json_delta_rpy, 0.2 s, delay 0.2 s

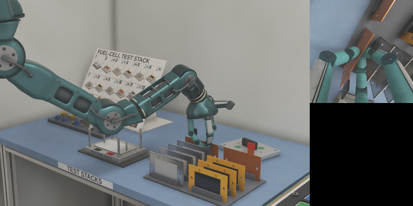R 688 -40 74, 7 -14 -99, -95 -32 -2, 4, tips 0 -13 153, 7 4 153, -8 4 153. Base. Camera -216 -1256 641, 49 83 -27, 86 -51 0

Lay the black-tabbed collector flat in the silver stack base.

{"arm": {"position": {"x": 0.1, "y": 0.0, "z": 6.9}, "grip": 0.24, "thumb": {"thumb_x": 0.0, "thumb_y": 11.9, "thumb_z": -10.0}, "index": {"index_x": -14.4, "index_y": -7.8, "index_z": -15.9}, "middle": {"middle_x": 13.4, "middle_y": -7.3, "middle_z": -17.5}}}
